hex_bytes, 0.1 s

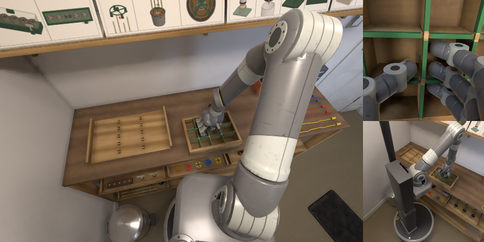R 146 827 463, -11 99 -1, -97 -12 -21, 16, tips 0 -23 176, 30 17 178, 0 17 178, -30 17 178. Base. Head 5 58. Camera 885, 0 85 53, 100 0 0

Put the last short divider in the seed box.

800800800800800800E7280081B806800800800800800800800800800800800800800800
